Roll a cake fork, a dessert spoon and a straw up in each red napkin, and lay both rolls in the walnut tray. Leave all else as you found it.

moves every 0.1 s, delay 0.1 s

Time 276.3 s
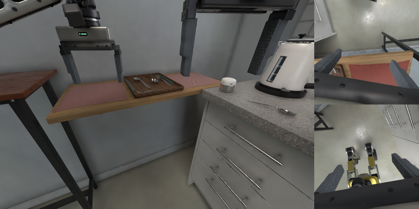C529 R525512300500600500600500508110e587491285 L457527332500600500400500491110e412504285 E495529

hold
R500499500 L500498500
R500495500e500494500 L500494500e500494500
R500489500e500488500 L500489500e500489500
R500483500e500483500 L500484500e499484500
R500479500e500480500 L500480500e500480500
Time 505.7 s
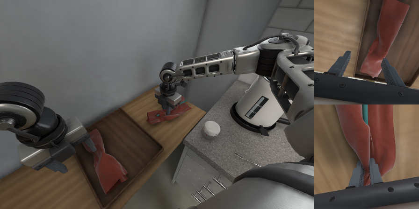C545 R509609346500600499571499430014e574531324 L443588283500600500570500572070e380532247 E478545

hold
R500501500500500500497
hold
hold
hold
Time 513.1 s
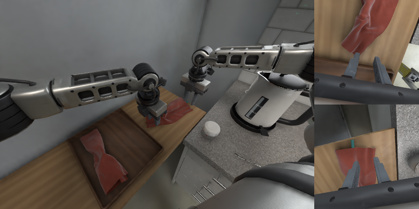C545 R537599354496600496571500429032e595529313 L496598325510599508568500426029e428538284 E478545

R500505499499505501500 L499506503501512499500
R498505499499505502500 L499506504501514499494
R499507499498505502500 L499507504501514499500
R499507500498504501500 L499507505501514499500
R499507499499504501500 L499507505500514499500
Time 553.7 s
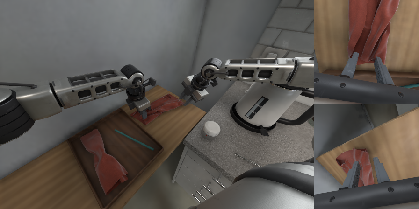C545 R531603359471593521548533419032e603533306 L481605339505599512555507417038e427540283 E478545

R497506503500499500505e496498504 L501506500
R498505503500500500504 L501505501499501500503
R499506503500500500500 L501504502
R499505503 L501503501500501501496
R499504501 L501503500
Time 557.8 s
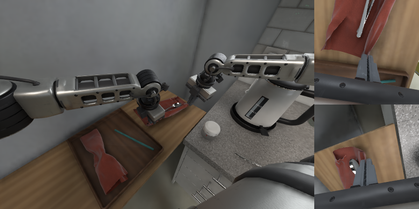C545 R538600352481598511559520422002e605531304 L492601327499599517560514422002e429536284 E478545

hold
hold
R500500499 L501501499
R501500498
R502501498499499499500 L503501497500500499500
R503503497498499499500 L505502495
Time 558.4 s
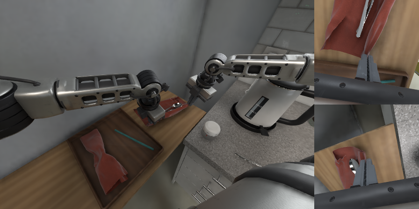C545 R539600352482598511560520422002e605531303 L493601326500599517561513421002e429536284 E478545

R504504497498500498500 L506503494499500499500
R505505496498500498500 L507504494499500499500
R504506495497500497500 L507505493499500498500
R504507495497500497500 L505507493498500498500
R503508496497500497500 L504508493497500498500
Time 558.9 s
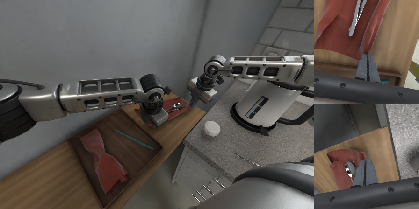C545 R541603349486599506561514422002e605531304 L496604322503599515561510421002e430538284 E478545

R503508497497500497500 L505508493498500498500
R503507497497500497500 L506507494498500498500
R503507497497500497500 L506506495498500498500
R503506497497500497500 L505506496498500498500
R502504498498500497500 L504505498499500498500
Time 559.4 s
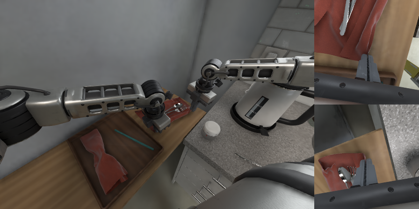C545 R542607348491600501561506421002e603532306 L499607319506599511561505421002e430542284 E478545

R501503499498500498514 L503503499499500499515
R501502499499500499512 L501502499500500500512
R501500499 L500501499500500500500
hold
R500499500500500501508 L500500500500500500510
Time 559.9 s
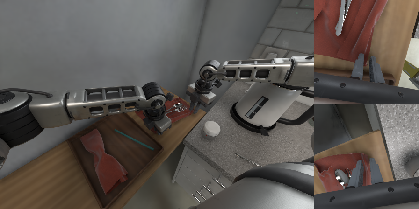C545 R543608347493600499561503421016e602532306 L500608319507599510561504421014e431542284 E478545

R500499500 L500499501
R500498500500500500500 L500498501
R500495500 L500494500
R499492501 L499491500
R498488503 L498488503
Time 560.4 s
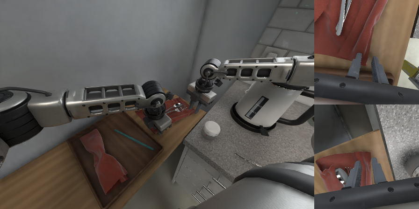C545 R543605347493600499561504421024e602532306 L500606319507599510561504421024e430541284 E478545

R496485505500500500505 L497485506500500500505
R495484508e495492505 L495484508e498495500
R494484508500500500497 L494485508500500500497e497493500
R494488508 L494489508e497493500
R495493506 L495492507e498495500
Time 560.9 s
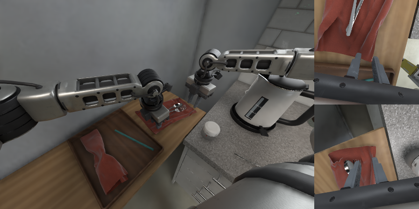C545 R540598351493600499561504421026e600529308 L497599323507599510561504421026e429538284 E478545

R497496503 Le499497500
hold
R500500500 L500500500
hold
hold
hold
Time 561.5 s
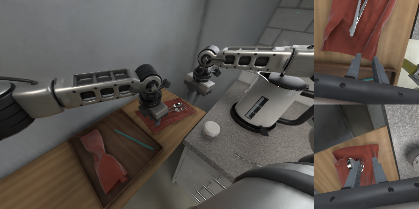C545 R539597352493600499561504421026e600529309 L496598324507599510561504421026e429537284 E478545

hold
R500501501500499500500 L499501501499501500500
R501503502499499499500 L498502503499503500500
R502506503499498499500 L496504505498505501500
R502508504499497499500 L495506506498507501500
R503509505499497498500 L495509507497508501500
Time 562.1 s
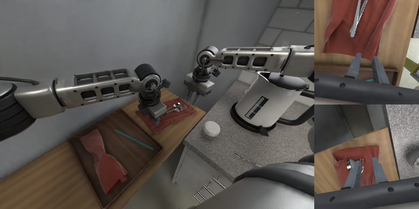C545 R540599353494600498563502423026e598530310 L495599326507599508557502418026e430538284 E478545

R503510504499497498500 L495510507497508501500
R503511503499497499500 L495510506498508501500
R502511503500497500500 L495510504498508501500
R501511502500497500500 L497510503499507501500
R501510501 L498509504500505501500
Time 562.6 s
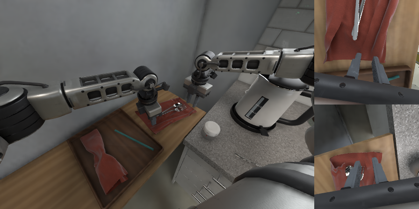C545 R541604355496600496568500426026e596531312 L492604329506600502544499410026e432541284 E478545

R501507501500499500500 L499507503500504501500
R501505500 L499505501500503501500
R500503500500499500500 L499503500
hold
hold
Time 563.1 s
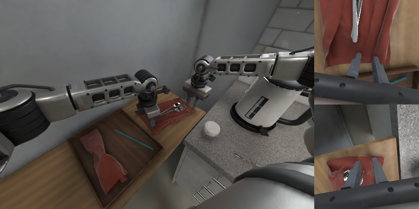C545 R541607355496600496569500428026e596532312 L492607329505600502538500408026e433542284 E478545

hold
R500502499 L500502501
R499504498 L499505501
R500505498 L499506501
R500504499 L500505501
hold
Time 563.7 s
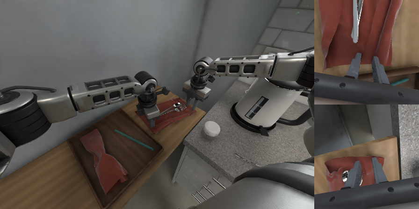C545 R541609354496600496569500428026e596533312 L492609330505600502539500408026e433543284 E478545

hold
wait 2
R500500500 L500501500
R500501500
hold
R500501500 L500501501
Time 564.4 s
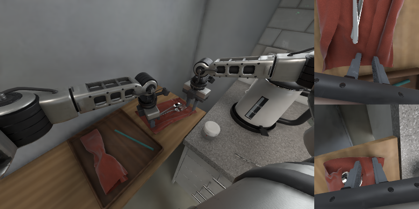C545 R541610354496600496569500428026e596533312 L492610330505600502539500408026e433543284 E478545

R500501500
L500501500
hold
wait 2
R500500500500500500496 L500499500500500500496
R500500499500500500491 L500499500500500500492
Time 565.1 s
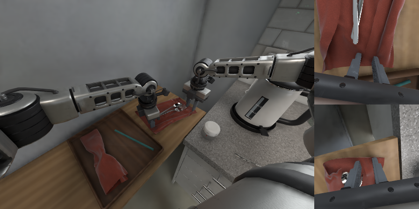C545 R541610354496600496569500428026e596533312 L492610330505600502539500408022e434543284 E478545

L500499499
hold
hold
R500500500500500500496 L500500500500500500495
hold
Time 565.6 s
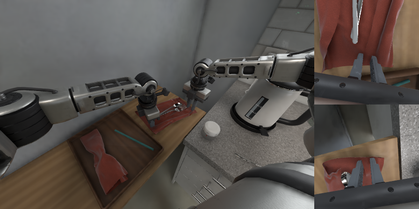C545 R541610354496600496569500428013e596533312 L492610330505600502539500408013e433543284 E478545

R501500499500500500496 L500500500500500500497
L500500499
R501499500 L500501499
hold
R500500500
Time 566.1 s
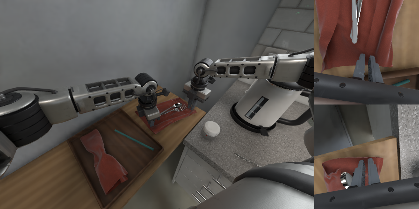C545 R542610354496600496569500428008e596533312 L492610329505600502539500408010e433543284 E478545

L500500500500500500496
R500500500500500500503
R500500500500500500492 L500499499
hold
R501500499 L501500499
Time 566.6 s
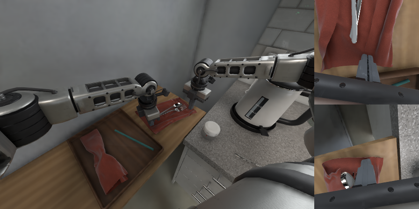C545 R542610354496600496569500428000e596533312 L492610329505600502539500408001e433543284 E478545

hold
L501500500500500500495
L500500500
hold
hold
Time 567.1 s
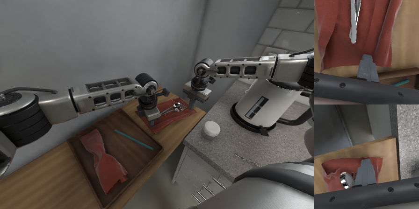C545 R542610354496600496569500428000e597533311 L492610329505600502539500408000e433543284 E478545

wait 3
R500502500 L500502500
R500503500 L500503500
R500503500 L500503500
R500503500 L500502500
L500502500
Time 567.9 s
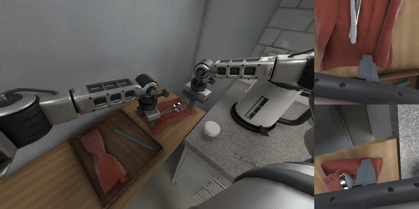C545 R542611354496600496569500428000e596533312 L492611329505600502539500408000e433543284 E478545

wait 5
L500501500
hold
hold
R500502499
R501502498 L501502498
R502501497 L502501497
R504501496 L503501495
R505502496 L504501494
R504502495 L504501494
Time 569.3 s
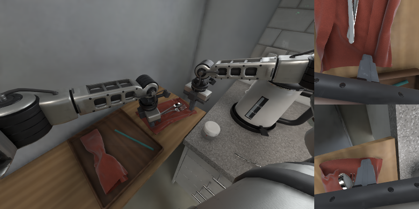C545 R543611353496600496569500428000e598533310 L493611328505600502539500408000e433543284 E478545

R504501495 L504501494
R504501496 L504501494
R503502497 L503501496
hold
hold
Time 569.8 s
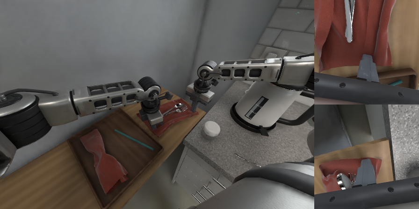C545 R544611351496600497569500428000e599533309 L495611325504600502539500408000e433543284 E478545

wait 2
R500498500 L500497499499501500500
R500495500500500500514 L500492499499502500514
R498490500500500500507 L498486500500503499507
R497486499500501500510 L494483499500505499507
R495485499 L491482498500509500500
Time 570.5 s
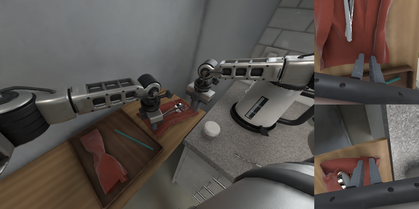C545 R544608351496600496569500428004e600532309 L494606325505600501535499406004e431541284 E478545

R492486499500502500508 L488482497500513501510
R487488500500503499500 L486484495500514501500
R482490500500504499508 L483486493500514501506
R479492500500504499500 L482489493499514501500
R479494500501503500505 L482492494499514501500
